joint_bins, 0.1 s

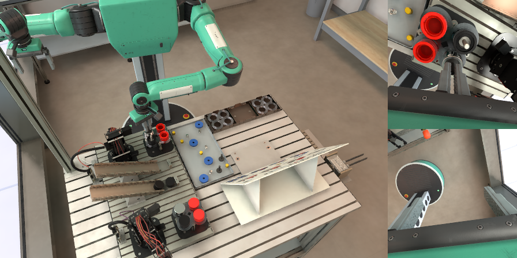R joints 110 98 -76 134 -67 116 -139, 295 -449 1169, -1 -1 -100, 0 -100 1, 110. L joints 79 12 -88 97 -101 92 -69, 513 -58 940, 0 1 -100, 44 -90 -1, 7. Torso joints 660. Base. Camera 1331 -14 1926, -61 12 -78, 21 98 -1

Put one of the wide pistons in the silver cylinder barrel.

128 128 128 128 128 128 128 255 128 128 128 127 128 127 127 0 128 128 128 128
